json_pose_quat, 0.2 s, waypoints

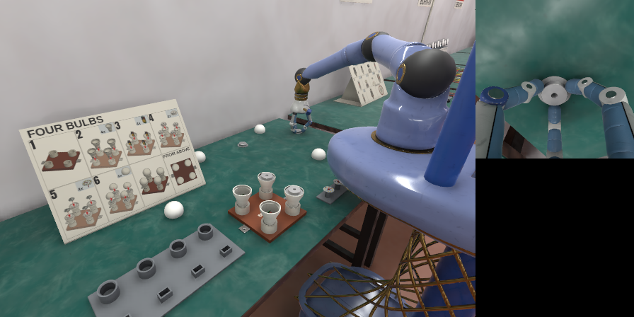R 584 -252 16, 0 0 -100, 84 54 0, 33, tips 0 -24 147, 21 12 146, -22 12 147. Base. Camera -134 738 491, 68 -57 -47, -65 -76 -2
{"arm": {"position": [0.584, -0.252, 0.016], "rotation": [0.001, 0.482, 0.876, 0.000], "gripper": 0.033, "thumb": [0.000, -0.024, 0.147], "index": [0.021, 0.012, 0.146], "middle": [-0.022, 0.012, 0.147]}, "base": [0.000, 0.000, 0.000]}

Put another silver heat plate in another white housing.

{"arm": {"position": [0.584, -0.251, 0.015], "gripper": 0.018, "thumb": [0.000, -0.020, 0.145], "index": [0.018, 0.011, 0.145], "middle": [-0.018, 0.010, 0.145]}}
